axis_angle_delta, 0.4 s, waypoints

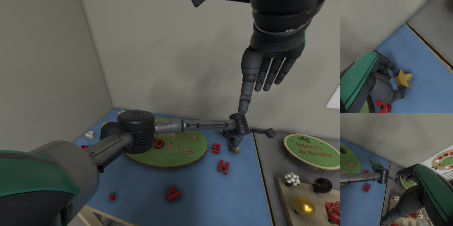R 426 66 381, 0 0 -100, 100 0 0, 96, tips 15 -12 123, 21 106 124, 4 106 125, -13 107 122, -28 104 102. L 650 86 23, -1 0 -100, -98 -22 0, 25, tips 15 -19 124, 15 -74 125, 6 -44 74, -10 -40 66, -22 -40 59. Base. Head 33 29. Camera 113 50 521, 69 48 -55, 55 -84 -5

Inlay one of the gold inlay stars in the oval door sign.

right position: 0.0 0.0 0.0
left position: 0.0 0.0 -0.3; rotation: -0.58 -0.81 -0.10 0.1; gripper: 2.5; thumb: 0.0 0.0 0.0; index: 0.0 0.0 0.0; middle: 0.0 0.1 0.0; ring: 0.0 0.0 0.0; little: 0.0 0.0 -0.1
base: 0.0 0.0 0.0
